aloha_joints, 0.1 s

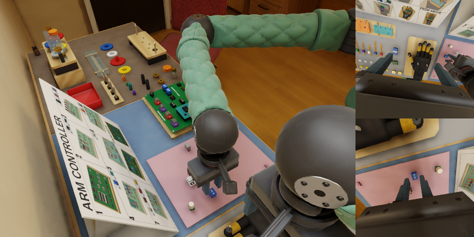R joints 92 33 -86 101 93 -95 -24, 773 -63 42, 0 0 -100, 100 3 0, 26. L joints 105 37 -83 92 -78 105 -122, 806 149 231, 0 0 -100, 0 -100 0, 110. Torso joints 445. Camera 975 214 628, -29 -65 -71, -89 46 -6
[1.828, 0.641, -1.443, 1.614, -1.355, 1.835, -2.127, 1.00, 1.612, 0.583, -1.492, 1.765, 1.616, -1.663, -0.419, 0.24, 0.445]

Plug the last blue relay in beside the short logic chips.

[1.828, 0.644, -1.452, 1.619, -1.355, 1.826, -2.127, 1.00, 1.596, 0.574, -1.489, 1.761, 1.601, -1.658, -0.415, 0.24, 0.451]
